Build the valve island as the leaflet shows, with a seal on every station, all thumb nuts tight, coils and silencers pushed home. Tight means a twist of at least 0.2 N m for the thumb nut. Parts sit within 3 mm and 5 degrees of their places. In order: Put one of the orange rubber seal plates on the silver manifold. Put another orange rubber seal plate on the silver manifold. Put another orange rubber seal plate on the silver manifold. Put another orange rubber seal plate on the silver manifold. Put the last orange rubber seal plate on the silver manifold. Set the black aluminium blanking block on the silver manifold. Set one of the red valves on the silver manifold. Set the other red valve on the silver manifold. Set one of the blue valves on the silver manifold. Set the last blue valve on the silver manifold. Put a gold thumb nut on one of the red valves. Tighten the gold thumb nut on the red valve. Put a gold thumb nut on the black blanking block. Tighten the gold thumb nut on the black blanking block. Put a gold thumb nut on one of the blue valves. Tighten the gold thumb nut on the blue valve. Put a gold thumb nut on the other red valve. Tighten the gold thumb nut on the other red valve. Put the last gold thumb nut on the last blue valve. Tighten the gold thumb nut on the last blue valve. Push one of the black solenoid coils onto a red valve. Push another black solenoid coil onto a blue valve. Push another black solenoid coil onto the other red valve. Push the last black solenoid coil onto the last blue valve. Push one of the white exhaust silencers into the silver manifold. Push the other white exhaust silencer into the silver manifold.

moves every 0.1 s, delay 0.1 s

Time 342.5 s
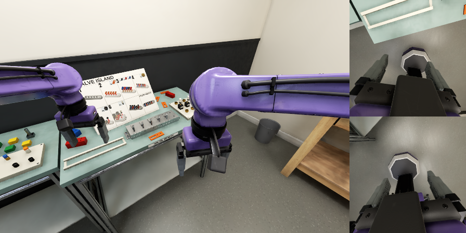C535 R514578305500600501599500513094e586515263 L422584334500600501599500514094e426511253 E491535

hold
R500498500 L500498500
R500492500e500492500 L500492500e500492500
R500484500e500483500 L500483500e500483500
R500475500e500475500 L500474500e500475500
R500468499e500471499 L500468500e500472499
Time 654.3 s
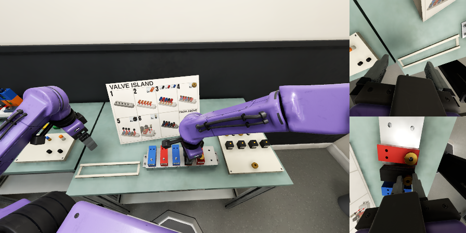C549 R512634311501600500531500405023e559522272 L406616322500600501583501444091e368593254 E514549

R501500500500502500515
R501500500500502500511
hold
hold
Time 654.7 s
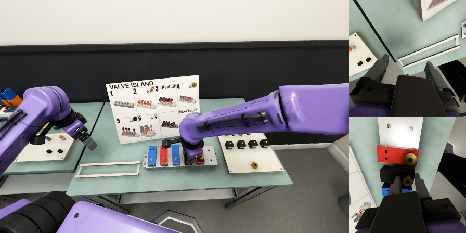C549 R512634311501600500529500404034e559522272 L406616322500600501583501444091e368593254 E514549

hold
hold
R500494500500497500500
R501487500500493500500
R501482500500487500500
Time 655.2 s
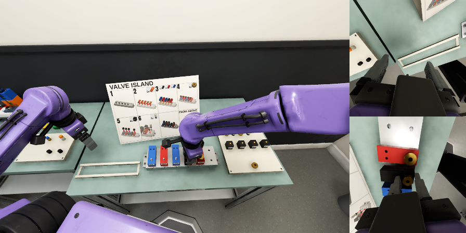C549 R512632311501600500532500405034e560521272 L406616322500600501583501444091e368593254 E514549

R502481499500482500500e517499497
R507486499500475500500
R515492499500469500500
R527496499500462500500e539510500
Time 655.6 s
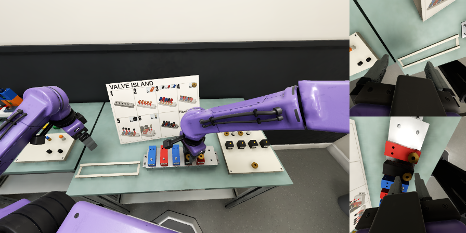C549 R514627311501600500554500416034e566521271 L406616322500600501583501444091e368593254 E514549

R538498499500457499504
R550499498500452499500e560517493
R558500497500449499500
R562500498500447500497
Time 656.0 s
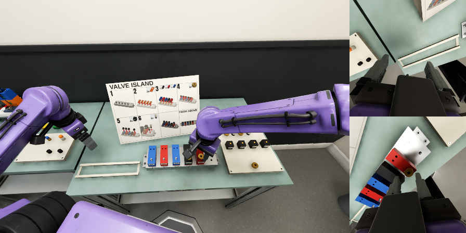C549 R528626311501600501588500453038e584526269 L406616322500600501583501444091e368592254 E514549

R562499499500446500500e565528477
R560499500500447499500
R557500499500448499500
R557502498500449499500e548531470
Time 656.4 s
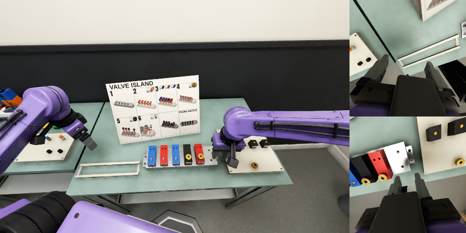C549 R546626311500600501599500511035e604535261 L406616322500600501583501444091e368593254 E514549

R557505496500449499500
R558507496500449499500
R558509495500450499500e535535464
R555512495500450499500
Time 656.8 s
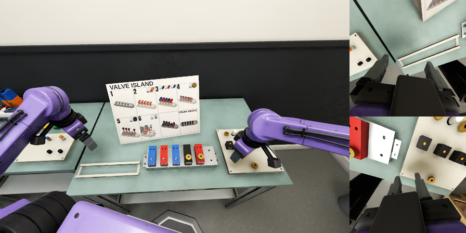C549 R564628310499600502578500563035e618545250 L406617322500600501583501444091e368593254 E514549

R550514495500451499500
R543515496500453499500
R535516497500455499500
R527521498500457499500e509522488
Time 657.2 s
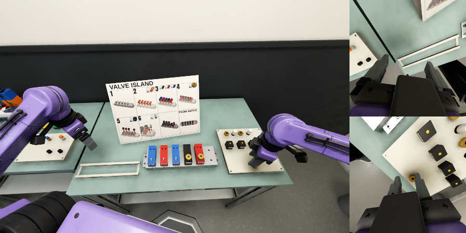C549 R578633308499600501535499594035e624555240 L406616322500600501583501444091e368593254 E514549

R520525499500461499500
R512527500500472499500
R506524500500484499500
R502520500500493500500
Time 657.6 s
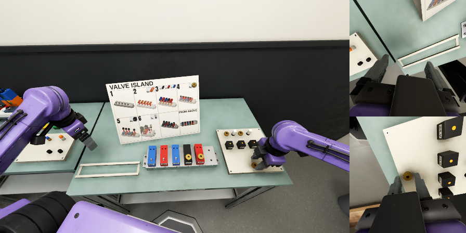C549 R583640308499600501502499600035e626559239 L406617322500600501583501444091e368593254 E514549

R501516500
R500511500
R500507499
R500504499
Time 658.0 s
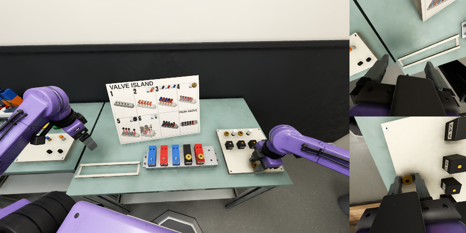C549 R583645308499600500498499600035e626561240 L406617322500600501583501444091e368593254 E514549

hold
hold
hold
R500500500500500500492
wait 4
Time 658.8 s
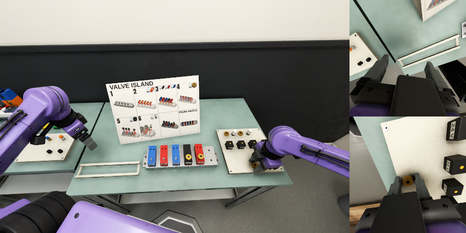C549 R583646308499600501498499600035e626561240 L406617322500600501583501444091e368593254 E514549

R500500500500500500492
hold
R500500500500500500492
hold
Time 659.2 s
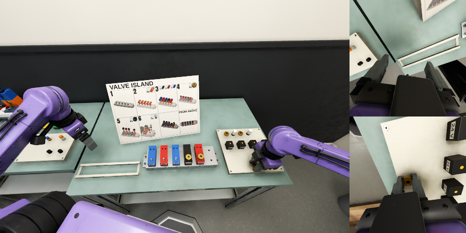C549 R583646308499600501498499600024e626561240 L406617322500600501583501444091e368593254 E514549

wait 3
R500494500500499500500
R501488501500498500500
R501481500500495500500
R500478500500491500500
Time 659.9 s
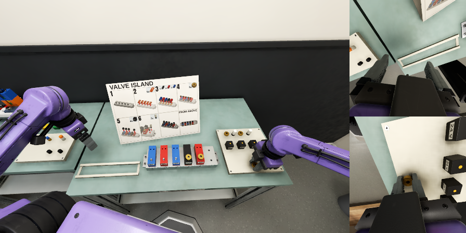C549 R583644308499600501497499600023e626560239 L406617322500600501583501444091e368593254 E514549

R496477499500486500500e501497495
R491477500500480500500
R480479501500472500500
R469480502500464500500
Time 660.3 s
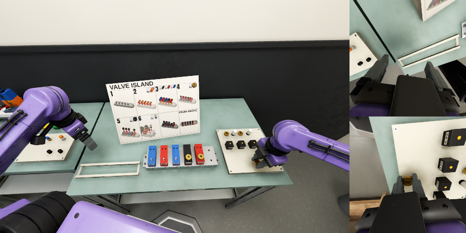C549 R582636308499600501480499598023e626559239 L406617322500600501583501444091e368593254 E514549

R456482503500455500500
R447483504500449500500e485490533
R440486504500445500500
R436488503500444500500
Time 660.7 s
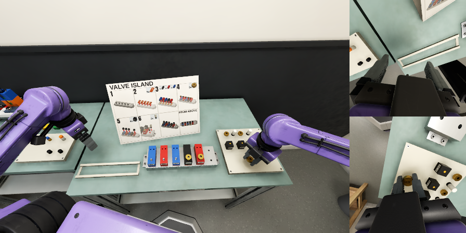C549 R568630308499600500436500577023e622555248 L406617322500600501583501444091e368593254 E514549

R438492503500444501500e476497542
R441494502500446501500
R443496501500447501500
R442497501500446501500e471506538
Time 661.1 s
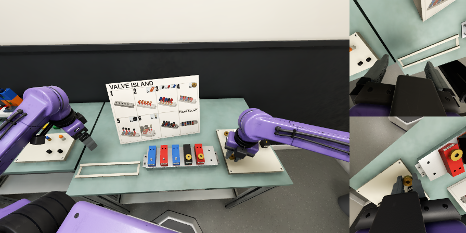C549 R549628308500600499403500525023e614554262 L406616322500600501583501444091e368592254 E514549

R441498501500445501500
R439499501500444501500
R440498503500444501500e462513538
R441498504500444501500
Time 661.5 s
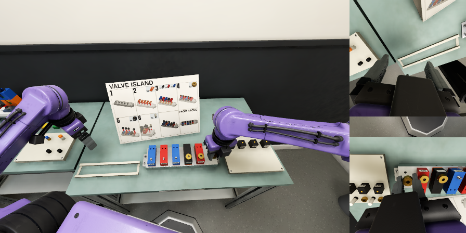C549 R530626309500600499407500464023e602555275 L406616322500600501583501444091e368592254 E514549

R443498503500445501500
R446499502501448501500e460517528
R450500501501452501500
R455500500501457501500
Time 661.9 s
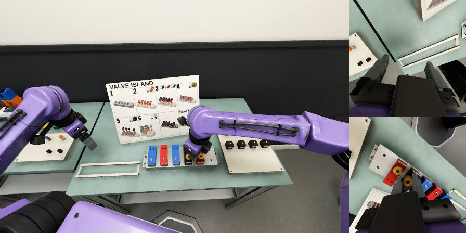C549 R513626310501600499444499417023e589561285 L406616322500600501583501444091e368592254 E514549

R463500500500463501500
R471501499500470501500e477514511
R480505499500477501500
R487508499500483500500
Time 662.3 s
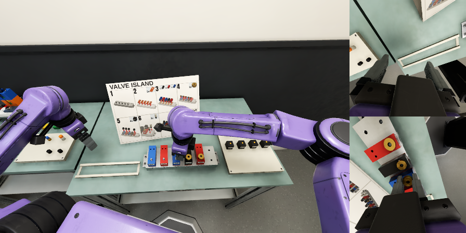C549 R501627310501600499481499402023e581565289 L406617322500600501583501444091e368593254 E514549

R492510499500489500500
R496509500500493500500
R498506500
R499503500
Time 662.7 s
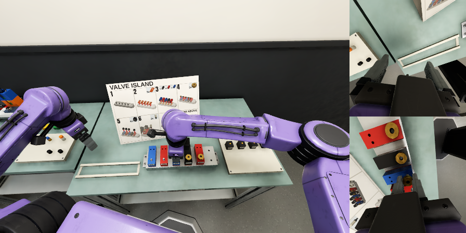C549 R499630310501600499495499400023e579568290 L406617322500600501583501444091e368593254 E514549

hold
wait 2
R501501500500500500490
R501503500
R501505500
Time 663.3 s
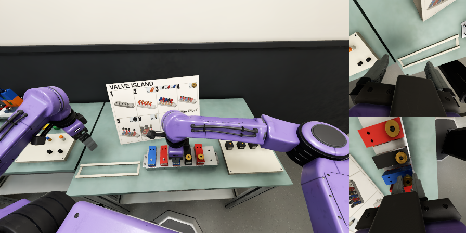C549 R499631310501600499495499400023e579569290 L406617322500600501583501444091e368593254 E514549

R501506500
R500506500
R500505500
R500504500
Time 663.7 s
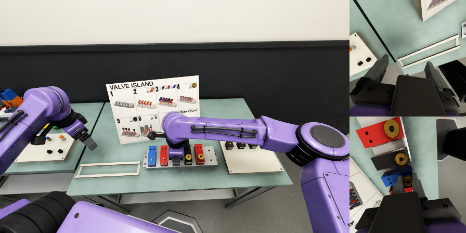C549 R499632310501600499495499400023e579570290 L406617322500600501583501444091e368593254 E514549

R500503500500501500500
R500504500500506500500
R500504500500513500500e500500500
R500504500500523500500
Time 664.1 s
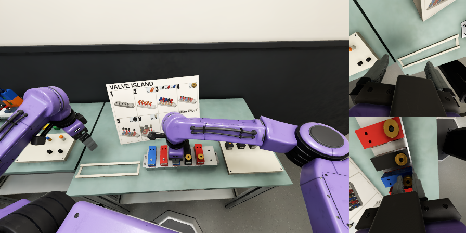C549 R499633310501600499494499400023e578570290 L406617322500600501583501444091e368593254 E514549

R500504500500532500500
R500504500500544500500e498487499
R500504500500554500500
R500504500500561500500e497481498
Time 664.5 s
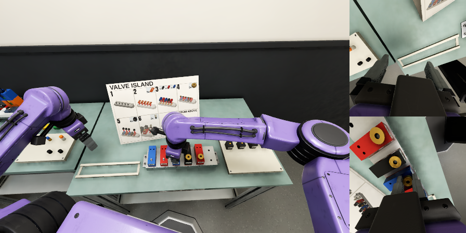C549 R498633310500600499463499407023e578566290 L406617322500600501583501444091e368593254 E514549

R500504500500564500500
R500504500500565500500e494478498
R500504500500565500500
R500504500500565500500e492477497
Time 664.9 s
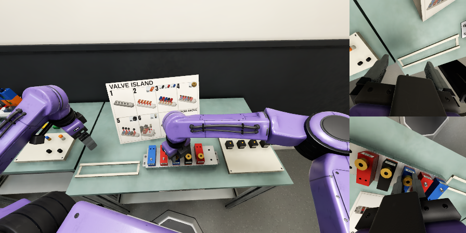C549 R498632310499600499409499459023e576557289 L406616322500600501583501444091e368592255 E514549

R500504500500566500500
R500504500500566500500e489476496
R500504500500566500500
R500504499499566500500
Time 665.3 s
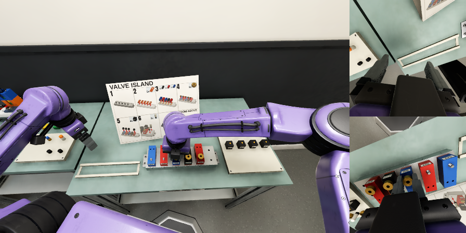C549 R497633310499600500405499530023e573549288 L406616322500600501583501444091e368593255 E514549

R500504499499566500500e485476493
R500504499499566500500
R500504499500565500500
R500504499500565500500e481476490
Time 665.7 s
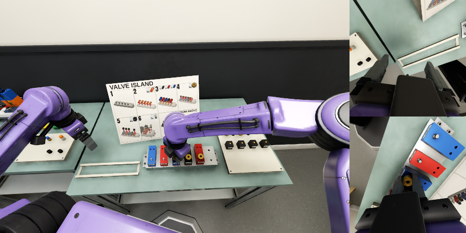C549 R497633311499600500448499586023e568540285 L406616322500600501583501444091e368593254 E514549

R500504499500566500500
R500504499499566500500
R500504499499566500500e476478488
R500504499499566500500
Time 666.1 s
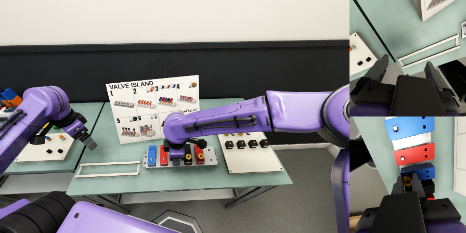C549 R497632312499600501518499598023e562532281 L406616322500600501583501444091e368592255 E514549

R500504499500566500500
R500504499500566500500e472481485
R500504499499565500500
R500504499499565500500
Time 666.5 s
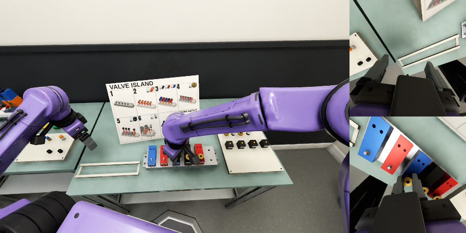C549 R498633312500600501579499562023e553525276 L406616322500600501583501444091e368593254 E514549

R500504499499566500500e471488485
R500504500500566500500e479493489
R500504500500566500500e488498495
R500504500500566500500e495501499
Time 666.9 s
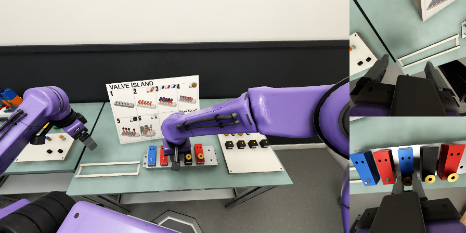C549 R499633312500600501600500494023e547522272 L406616322500600501583501444091e368593255 E514549

R500504500499566500500e497502501
R500504500499566500500e498502502
R500504500500566500500e499502502
R500504500500565500500e500502503
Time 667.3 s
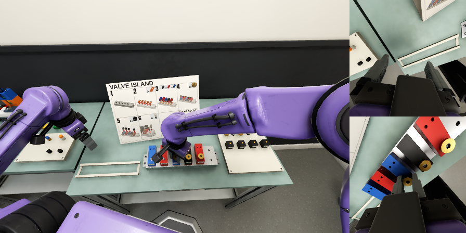C549 R499633311501600500571500429023e546522272 L406616322500600501583501444091e368592255 E514549

R500504500500564500500e500502502
R500504500499559500500e499502502
R500504500499553500500e499502501
R500504500500543500500e499502502
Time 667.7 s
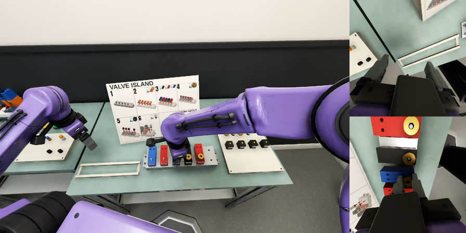C549 R499633310501600500510500401023e546522272 L406616322500600501583501444091e368593254 E514549

R500504500500532500500
R500504500500520500500
hold
hold
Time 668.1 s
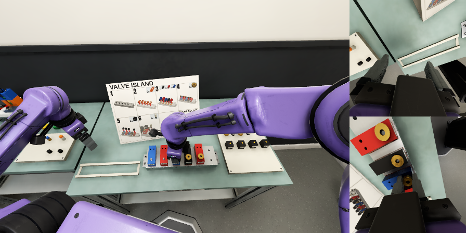C549 R499633310501600499476500403023e546522271 L406616322500600501583501444091e368593254 E514549

hold
hold
R500504500500501500514
R500504500500501500508
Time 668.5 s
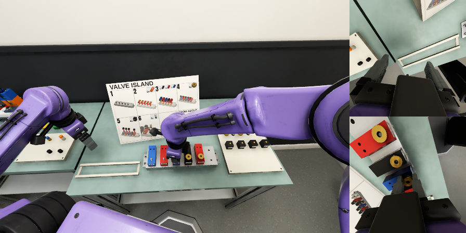C549 R499633310501600499474500403023e546522271 L406616322500600501583501444091e368593254 E514549

R500503500
R500500500500500500500
hold
hold
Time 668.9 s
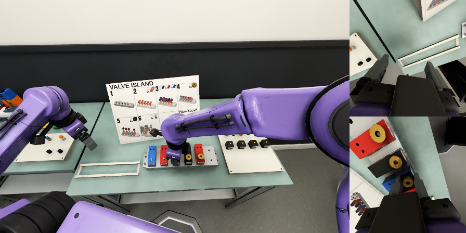C549 R499634310501600499473500404031e545522271 L406616322500600501583501444091e368593254 E514549

R500499499500498500500
R500499499500486500500
R501499499500472500500e515506508
R501500500500454500500
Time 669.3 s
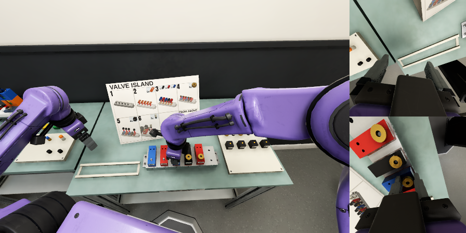C549 R499634310501600499477500403031e546522271 L406616322500600501583501444091e368593254 E514549

R501501500500441500500
R501501500500433500500e530519519
R500500500500430500500
R500500500500429500500e531525519
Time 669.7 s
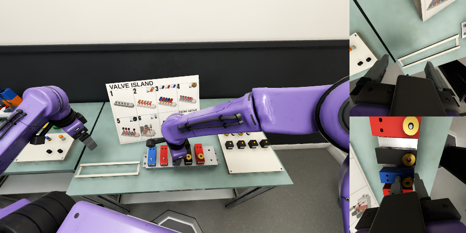C549 R499634310501600500543499410031e556528278 L406616322500600501583501444091e368592254 E514549

R500500501500428500500
R500500501500428500500e527528516
R500500501500428500500
R500500500500428500500e523529514
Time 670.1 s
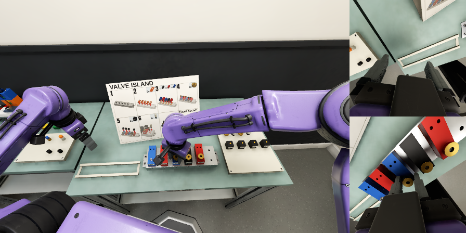C549 R499633311501600501595499469031e564536283 L406616322500600501583501444091e368592254 E514549

R500500500500428500500
R501500500500428500500e520531511
R501500500500428500500
R501500500500428500500e516531508
